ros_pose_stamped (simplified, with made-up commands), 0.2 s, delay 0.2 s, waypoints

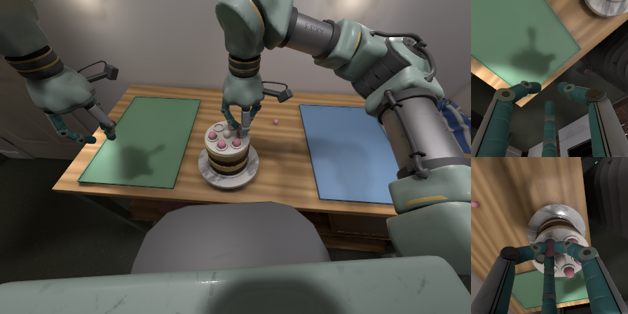R 431 -37 189, 0 0 -100, -57 82 0, 14, tips 0 -15 146, 14 8 146, -13 7 146. L 402 302 213, 0 0 -100, -35 -94 0, 32, tips 0 24 147, 21 -12 146, -21 -12 147. Base. Camera 99 -2 512, 58 -3 -81, -5 -100 0
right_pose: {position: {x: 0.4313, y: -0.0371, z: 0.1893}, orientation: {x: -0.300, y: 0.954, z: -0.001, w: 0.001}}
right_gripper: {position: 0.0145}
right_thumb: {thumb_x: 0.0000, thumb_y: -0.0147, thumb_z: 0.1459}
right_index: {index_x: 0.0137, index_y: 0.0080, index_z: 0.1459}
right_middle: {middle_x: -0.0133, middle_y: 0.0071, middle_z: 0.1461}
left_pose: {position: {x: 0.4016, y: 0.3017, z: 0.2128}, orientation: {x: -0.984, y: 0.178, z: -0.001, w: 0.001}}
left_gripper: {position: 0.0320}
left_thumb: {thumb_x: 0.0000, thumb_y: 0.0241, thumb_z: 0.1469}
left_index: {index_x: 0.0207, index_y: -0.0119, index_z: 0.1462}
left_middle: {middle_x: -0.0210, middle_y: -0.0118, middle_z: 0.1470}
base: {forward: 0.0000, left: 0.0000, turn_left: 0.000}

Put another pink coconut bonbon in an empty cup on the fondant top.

right_pose: {position: {x: 0.4307, y: -0.0387, z: 0.1781}, orientation: {x: -0.300, y: 0.954, z: -0.001, w: 0.001}}
right_gripper: {position: 0.0007}
right_thumb: {thumb_x: 0.0000, thumb_y: -0.0033, thumb_z: 0.1406}
right_index: {index_x: -0.0028, index_y: -0.0009, index_z: 0.1362}
right_middle: {middle_x: 0.0019, middle_y: -0.0010, middle_z: 0.1379}
left_pose: {position: {x: 0.4016, y: 0.3017, z: 0.2128}, orientation: {x: -0.984, y: 0.178, z: -0.002, w: -0.002}}
left_gripper: {position: 0.0308}
left_index: {index_x: 0.0201, index_y: -0.0120, index_z: 0.1461}
left_middle: {middle_x: -0.0209, middle_y: -0.0116, middle_z: 0.1471}
base: {forward: 0.0000, left: 0.0001, turn_left: 0.001}
